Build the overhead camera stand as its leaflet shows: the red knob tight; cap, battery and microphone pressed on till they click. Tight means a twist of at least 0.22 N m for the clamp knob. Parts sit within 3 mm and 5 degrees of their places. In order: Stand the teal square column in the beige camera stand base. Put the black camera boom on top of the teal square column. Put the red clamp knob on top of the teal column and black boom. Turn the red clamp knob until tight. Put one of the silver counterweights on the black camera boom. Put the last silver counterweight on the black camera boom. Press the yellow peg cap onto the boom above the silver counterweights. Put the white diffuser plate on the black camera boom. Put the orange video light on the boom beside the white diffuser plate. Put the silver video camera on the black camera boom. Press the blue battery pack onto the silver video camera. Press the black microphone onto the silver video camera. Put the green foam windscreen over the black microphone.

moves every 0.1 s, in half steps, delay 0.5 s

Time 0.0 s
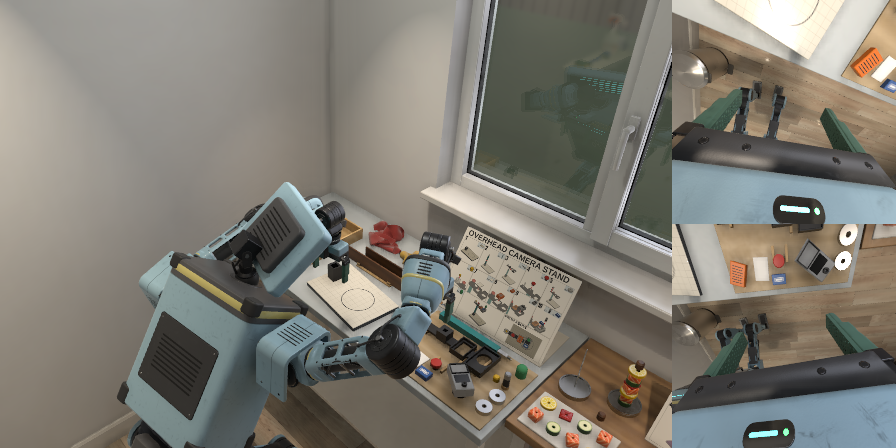C534 R555767547500600500576500435110e524738481 L488783608499600500576500435110e432760649

hold
R500496500 L500496500
R498486499e496486498 L500488500e499490497
R498476499e494472498 L499476497e498478495
R498466499e494462498 L499464497e496466494
R501458498e494456500 L498456499e497460492
R500448500e492450503 L500450500501500498500e495454491
R500448500501500498500e492452503 L500448500e496452490
R500456500e494458500 L500456500e497458492
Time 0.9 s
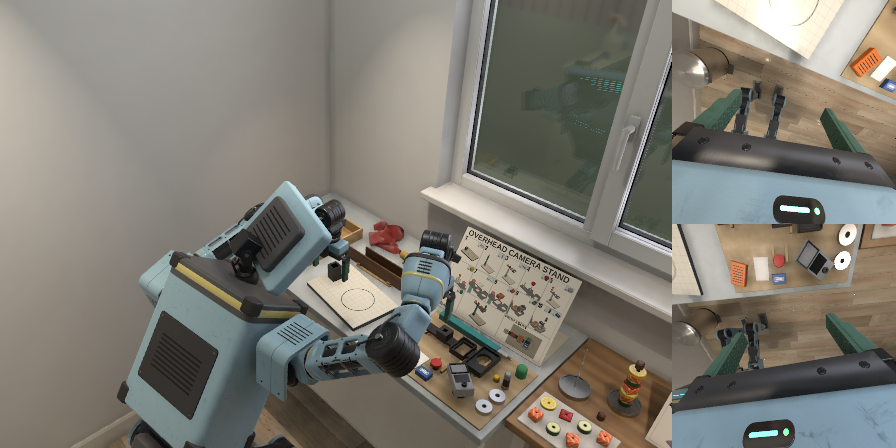C534 R555764547500600500576500435110e524735481 L488779608499600500576501435110e432757648

R500462500e496460500 L500462500e496462494
R500460500e496458500 L502462501e496462494
R500458500e496456500 L500458500e497458492
R500458500e496456500 L500456500e497456492
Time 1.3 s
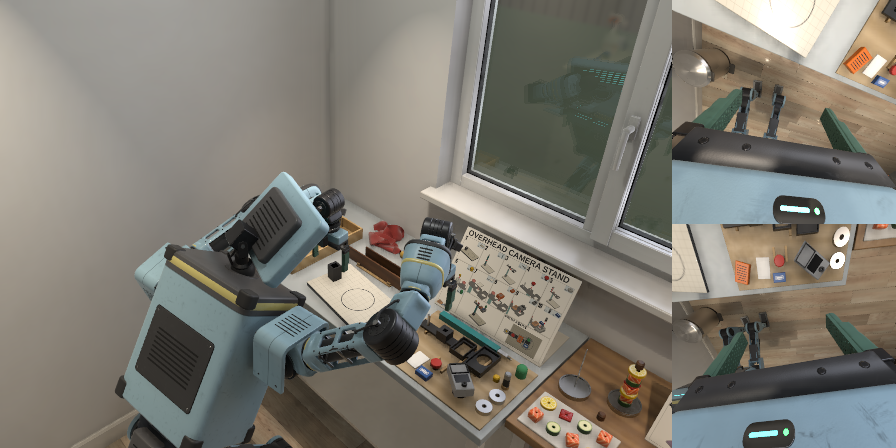C534 R555753547500600501576500435110e522724481 L488768608500600500576500435110e431747646

R500460500e496458500 L500462500e496458494
R500460500e496458500 L500462500e496460494
R500460500e494456500 L499458502e496458494
R500460500e494456500 L500458500e494456493
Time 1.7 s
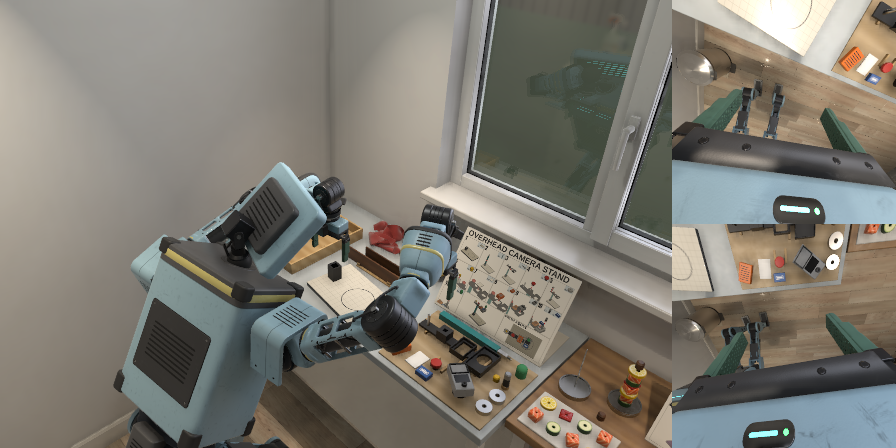C534 R555744547501600501576500435110e521715481 L488759608500600500576500435110e430738645

R500460500e496458498 L500462500e494458493
R501458498e496456500 L500458500e495456491
R500462500e494456498 L500460500e494458493
R500460500e496454500 L500462500e495458491
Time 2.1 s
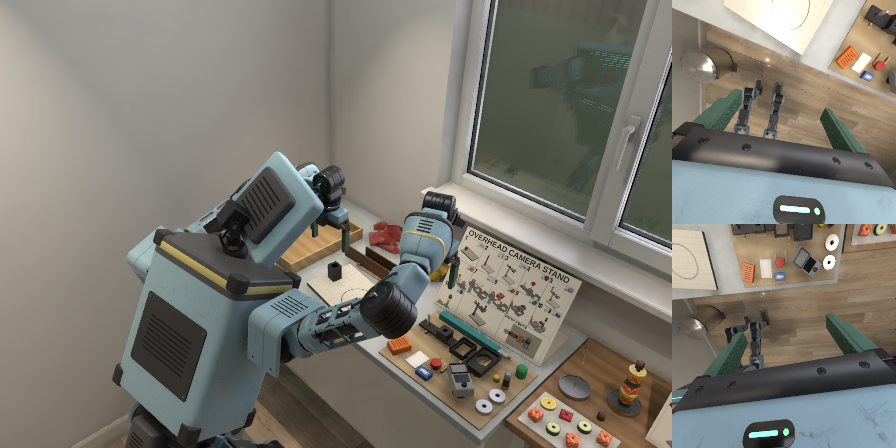C534 R554735547501600501576500435110e520705482 L488750608500600500576500435110e429729644

R500462500e496454500 L500462500e493456491
R502470501e496456498 L502470501e492460492
R502484501499500502500e500464500 L501484503e493472495
R503496503 L501498503499500502500
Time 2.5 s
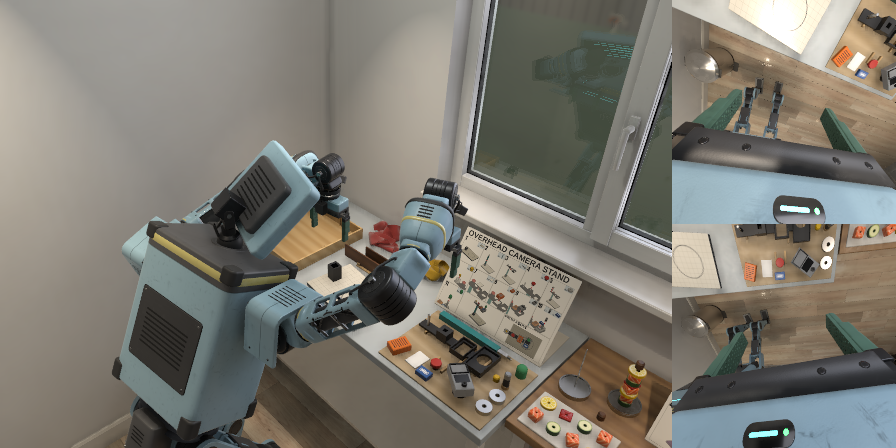C534 R554726547501600501576500435110e519695482 L488741608500600500576500435110e428719642

R501504503
hold
hold
hold
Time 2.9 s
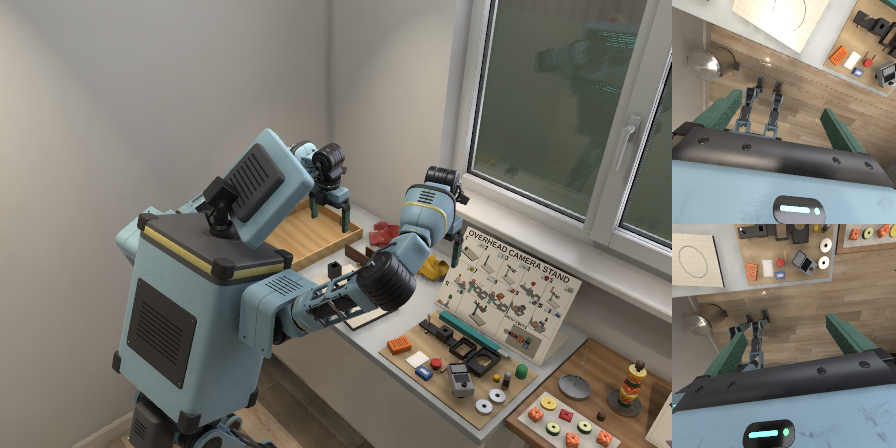C534 R555719547500600501576500435110e518686482 L488734608500600500576500435110e426711641

R500498500 L500498500
B506499505
B519497515
B534494526
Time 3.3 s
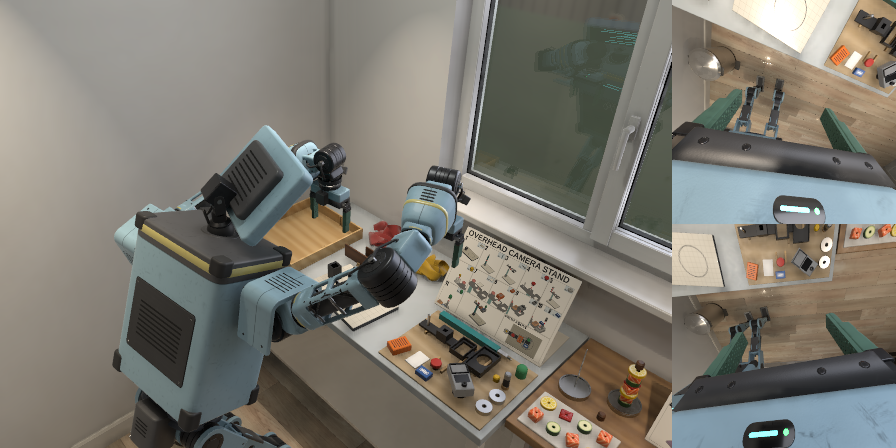C534 R555720547500600500576501435110e518686482 L488735608499600500576500435110e426711641

B547492535
B554491540
B555492542
B551493539
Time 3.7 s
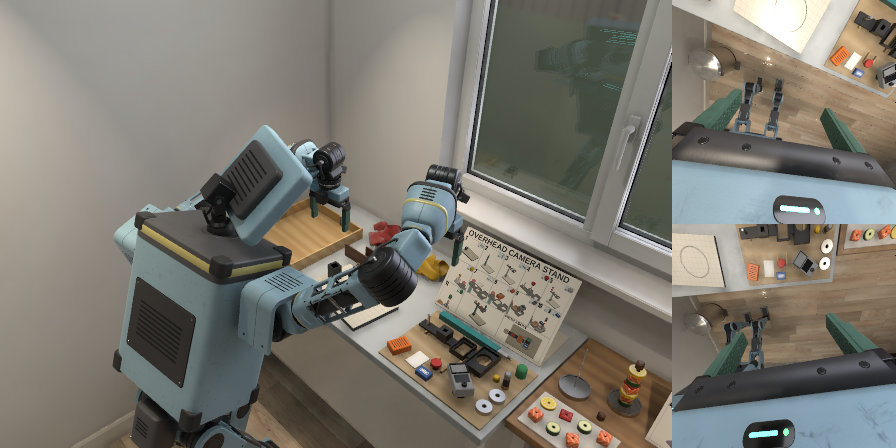C534 R556719551500600501577501436110e522686486 L488734611500600500577500436110e427711643

B542494532
B529495523
B514497511
hold
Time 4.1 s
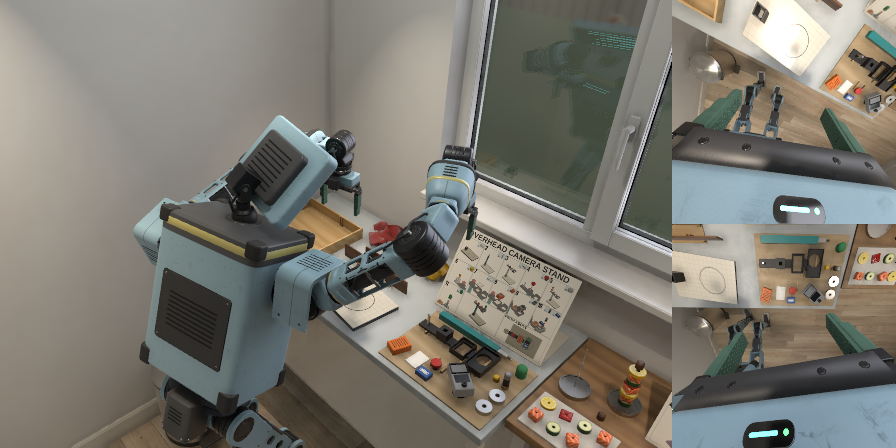C534 R573720586499600500584501446110e545686516 L498735637499600500584501446110e432711660

hold
hold
hold
hold
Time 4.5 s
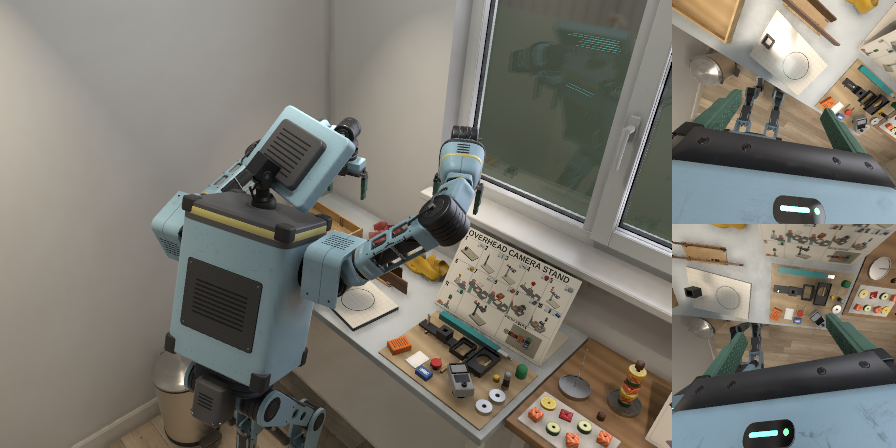C534 R580720608499600500588500452110e557685536 L502736654499600499588500452110e434711671

hold
hold
hold
hold
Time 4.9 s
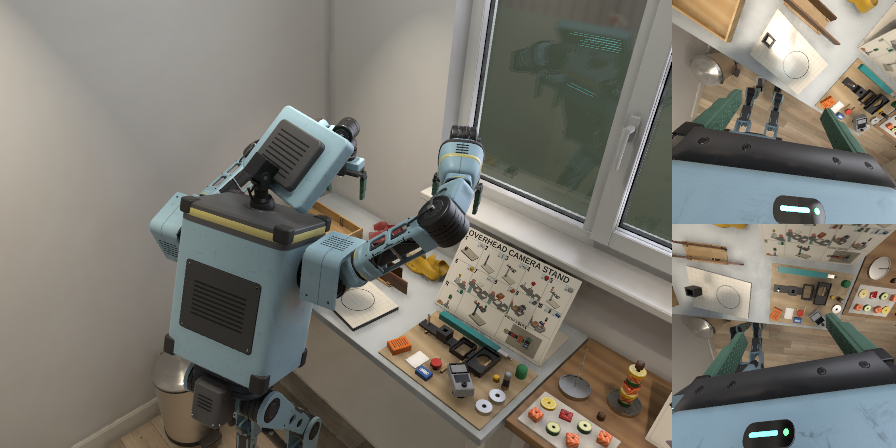C534 R578719606500600501588500452110e556686535 L501735652499600500588500452110e434711671

hold
E499490
E498469
E498451
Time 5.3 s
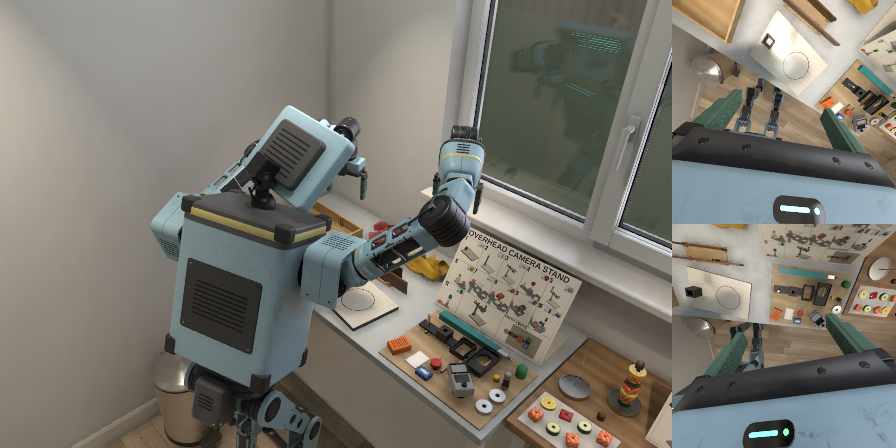C534 R579719606500600501588501452110e557686535 L501735652499600500588500452110e434711671

E498450
E499466
hold
hold
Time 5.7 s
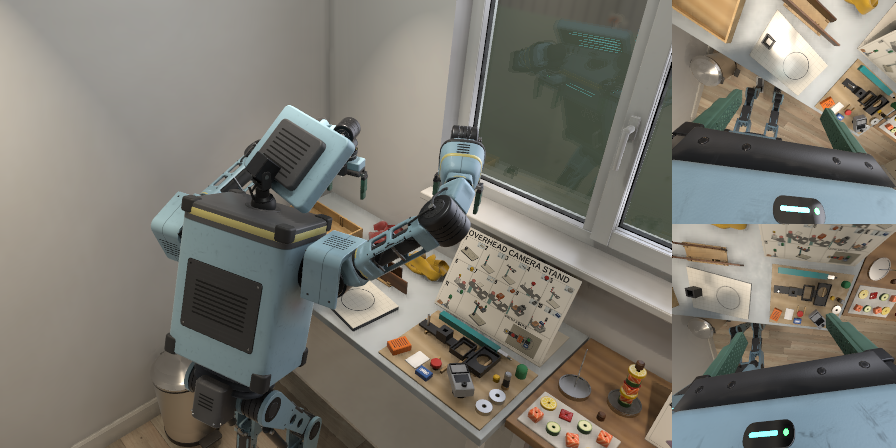C534 R579720606500600501588501452110e557686535 L501735652499600500588500452110e434711671

hold
hold
hold
hold
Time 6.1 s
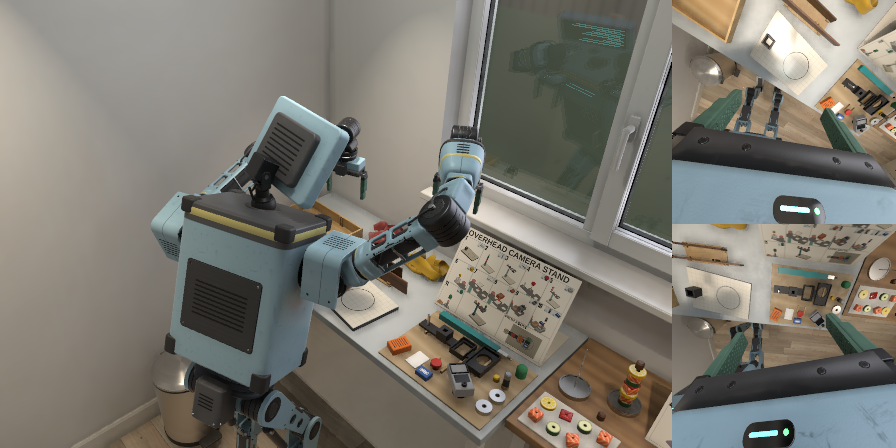C534 R579720606500600501588501452110e557686535 L501735652499600500588500452110e434711671

hold
R504502498500504500500
R513506492502510501500
R526510484505518503500
R536516476508526503500e506516473
R544522467509534504500e505520467
R552530460510542507500e509528462
R559542456509548508500e513538460
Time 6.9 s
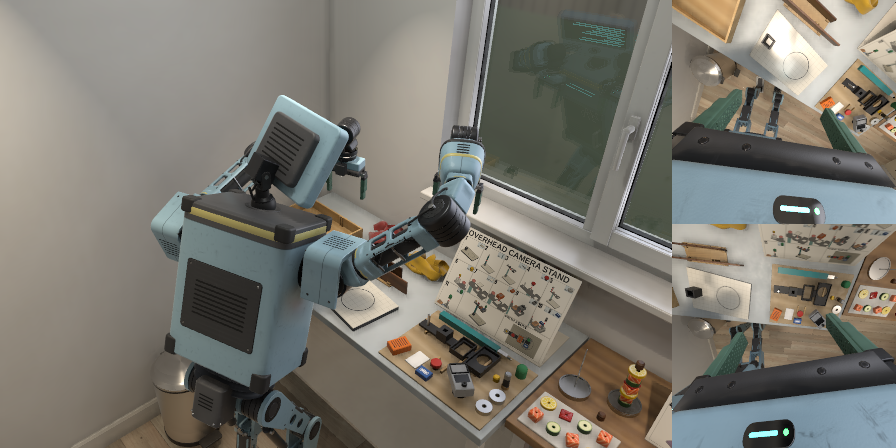C534 R579720606500600501587501450110e557686534 L501735652499600500588500452110e434711671

R563550454510552510500e514542459
R563564451510556514500e514550459
R560576451509558516500e513556460
R556588454508560517500e513562463
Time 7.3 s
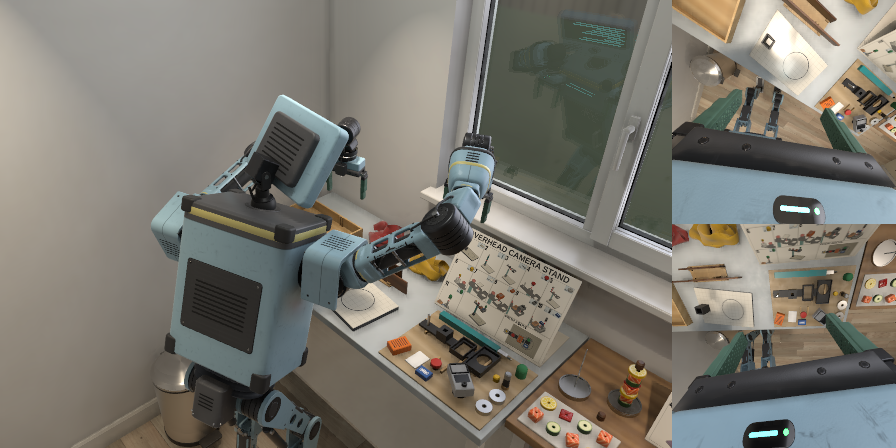C534 R587723601498600506576506435110e558689529 L501735652499600500588500452110e434711671

R550596459508560520500e515566467
R541606468507558522500e515568474
R533614477501556523500e516572484
R523620487499552523500e516576491
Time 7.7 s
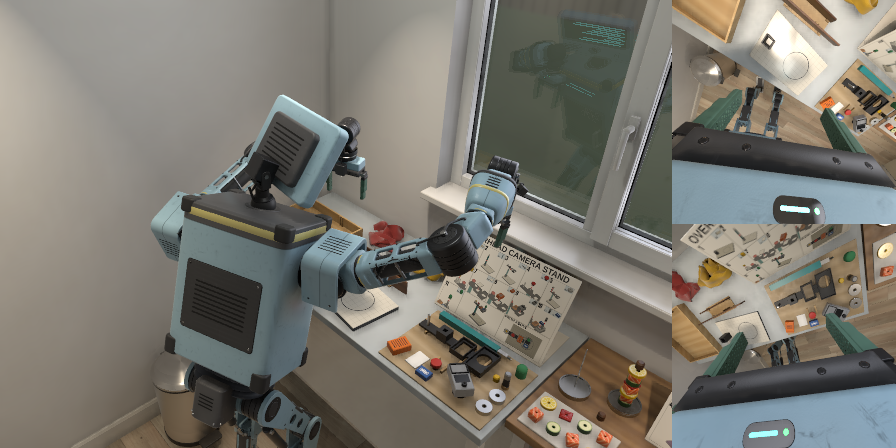C534 R600734591493599516544517412110e561699521 L501735652499600500588500452110e434711671

R514618497499550523500e516572499
R504616508497546522500e512568503
R496610517495540521500e514566512
R491600523495534521500
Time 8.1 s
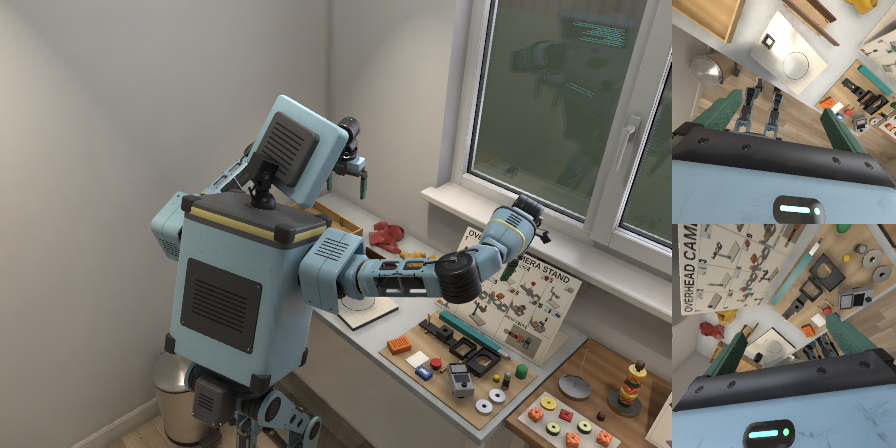C534 R612755582487596526497526404110e564713513 L501735652499600500588500452110e434711671

R486594527495530518500
R485582529493526514500
R482568529492522512500e509538523
R484556528493518510500e507528522
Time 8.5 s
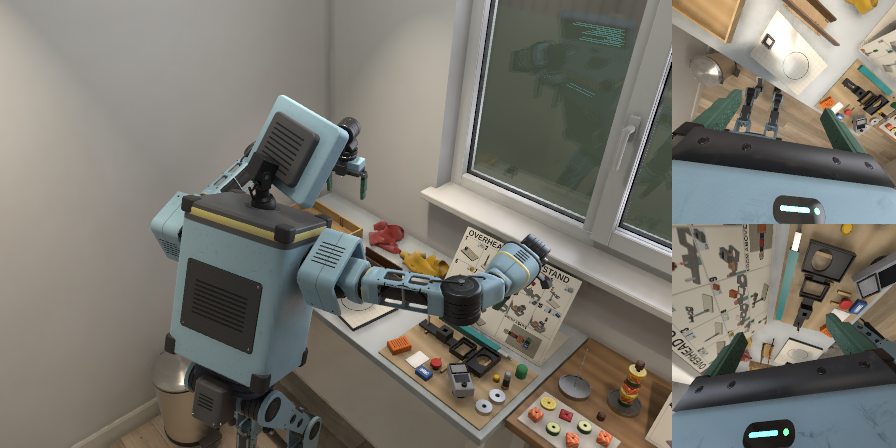C534 R615785581480593532452519414110e568733514 L501735652499600500588500452110e434711671

R486542524497512508500e505522518
R489532517497508505500e504518515
R493520510498506503500e502510508
R497510505499504502500
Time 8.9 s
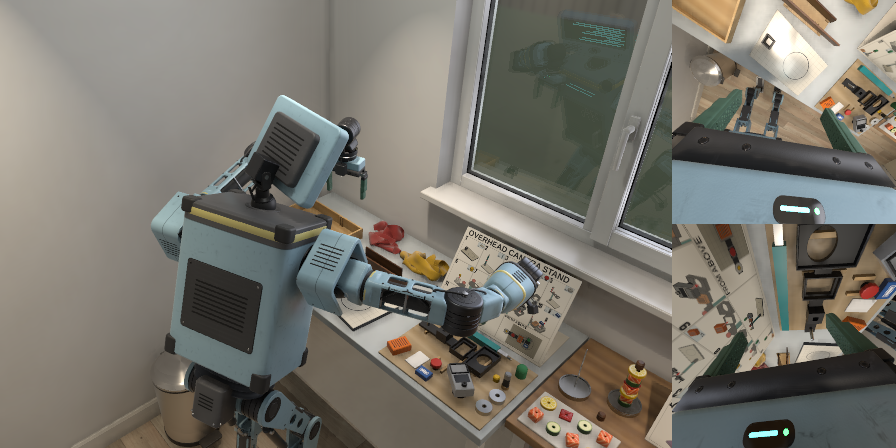C534 R612805587474591532432507427110e570744518 L501735652499600500588500452110e434711671

hold
hold
hold
R499514502500500500460 L484502506e484494513
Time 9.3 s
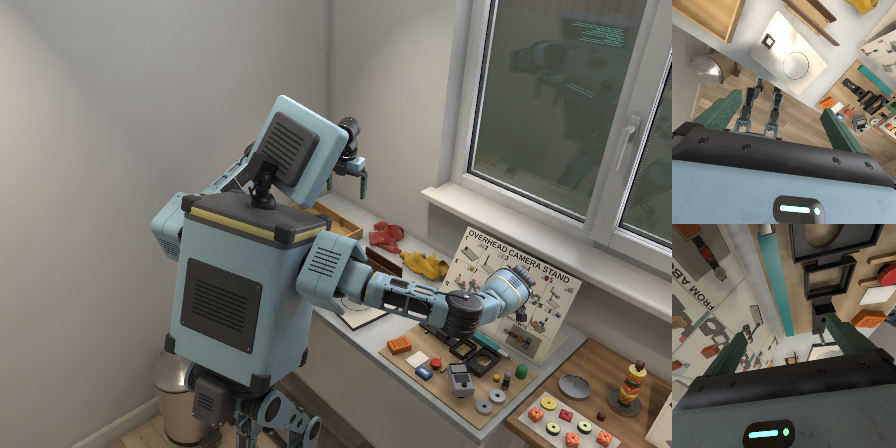C534 R610813592472591532426500433110e571748522 L501735652499600500588500452110e434711671

R495532504500498500460 L465504512e460484523
R493546507500498500460 L439504521e433468534
R493548507500500500460 L419506527e408460539
R494540505 L406506530e393458536
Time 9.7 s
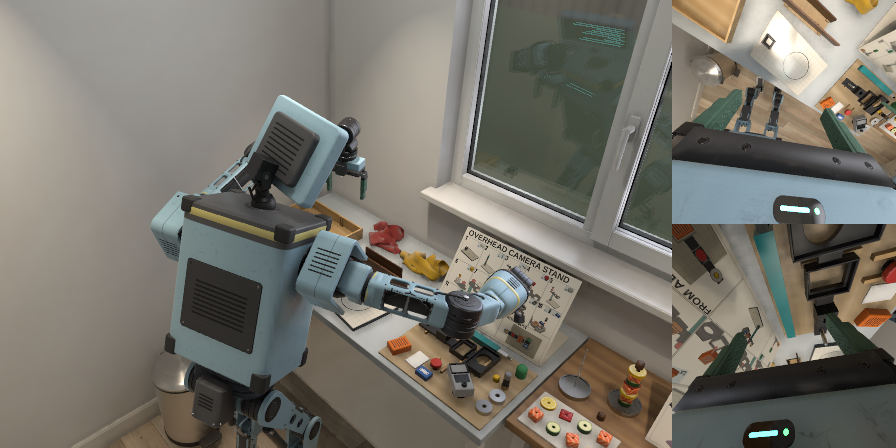C534 R609814592472591532425500434110e571748522 L501735652499600500588500452110e434711671

R495526504 L403508533e387460527
R499512502 L400506533e391478525
R500504500 L400508533e400504526
L403506533e405514522
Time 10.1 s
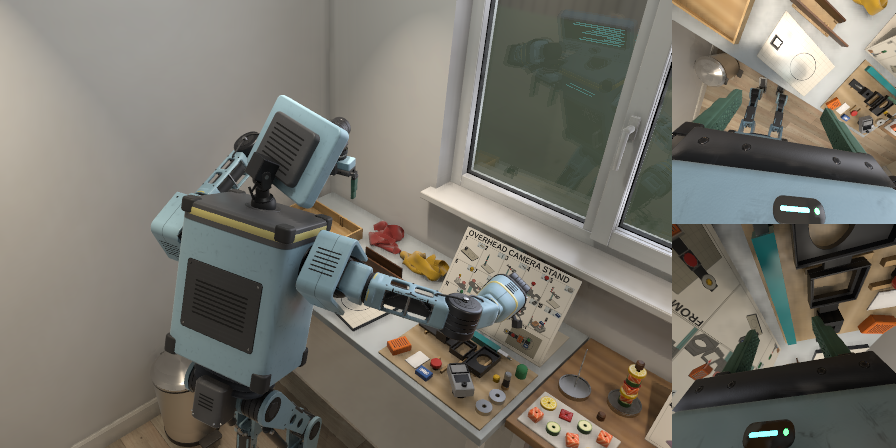C534 R608823593472591532425500433060e571752524 L489736656500600500588500452110e419705678

L401508534e403522518
L401506534e404520509
L400508533
L400508533
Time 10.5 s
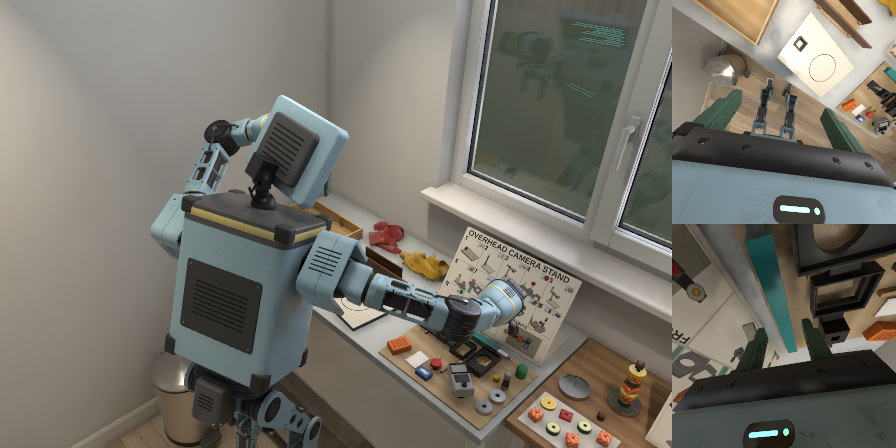C534 R608826594472590532425500434049e571754525 L467738663500600500588500452110e395701684

L403508533
L403508533e403528482
L403508533
L401506534
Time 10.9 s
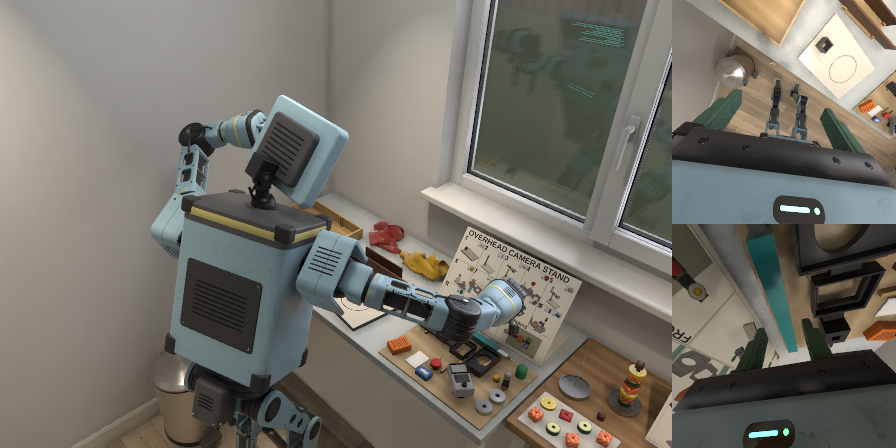C534 R608826594472591532425500434049e571754525 L444740671500600500588500452110e372706687

L401506534
L403508533
L403508533e424532455
L405506532e429528451
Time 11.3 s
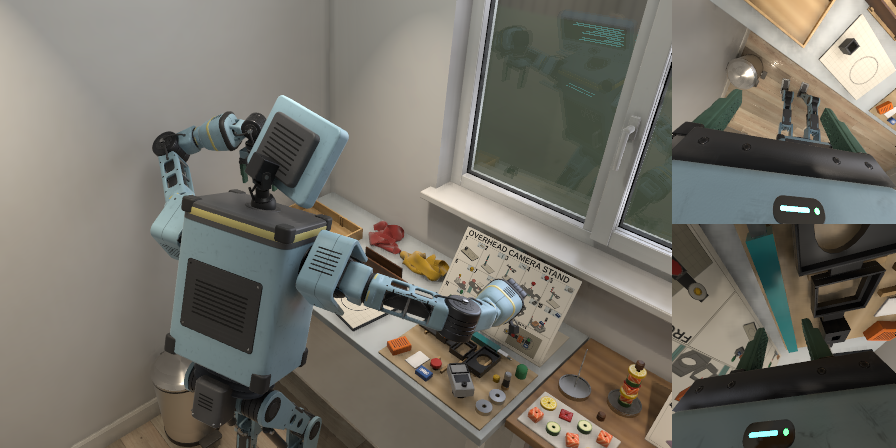C534 R608826594472591532425500434049e571754525 L423742678500600499588500452110e351713683

L408506532502500501500e437518447
L421508526e450506449
L438504520e462500457
L457502517e476502471
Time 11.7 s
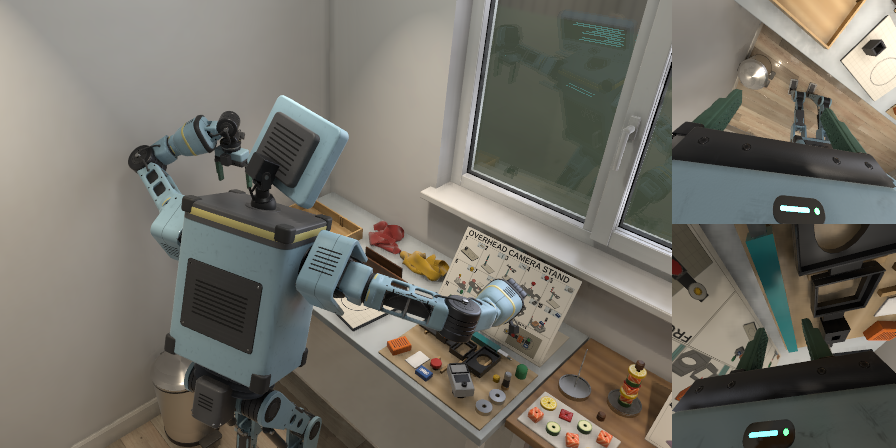C534 R608826594472591532425500434049e571754525 L401743685500600499588500452110e332722675

L473500511e485502483
L487502505501498503500e493502493
Le500498500
hold
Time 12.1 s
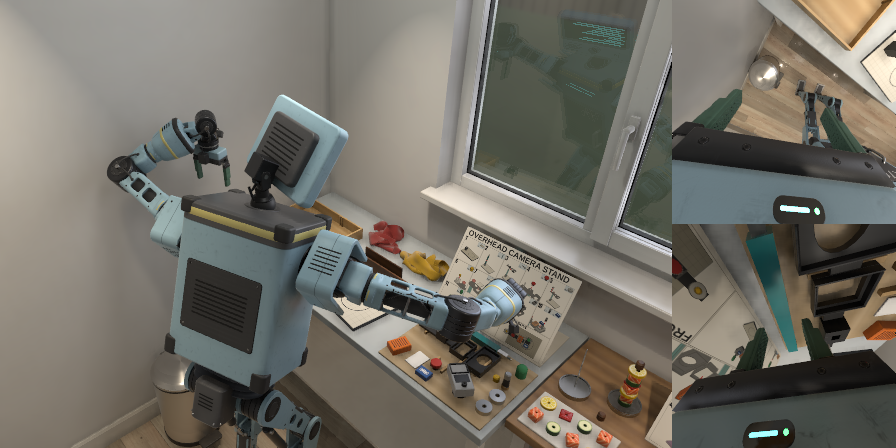C534 R608826594472591532425500434049e571754525 L383745691500600499588500452110e320724664

L500500500
R498502499
R500510500
R500520500
